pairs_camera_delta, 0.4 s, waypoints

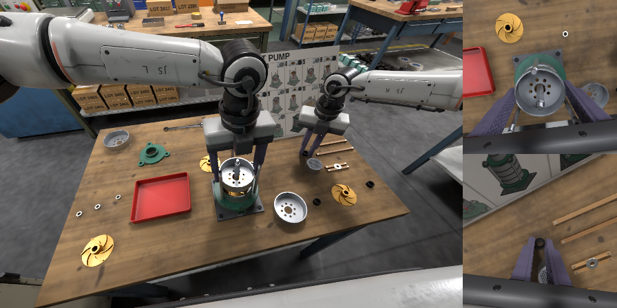R 268 -10 628, 0 64 77, 94 27 -22, 19. L 13 47 444, 0 64 77, 98 -17 14, 90. Base. Head -7 50. Camera 495, 0 -64 -77

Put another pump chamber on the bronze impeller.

R: position x=+0 y=+0 z=+0 rotation rx=-0.4 ry=+0.0 rz=+0.0 grip=-2 | L: position x=+0 y=+11 z=+14 rotation rx=+0.6 ry=+0.4 rz=-0.1 grip=-5 | base forward=+0 left=+0 turn_left=+0.0
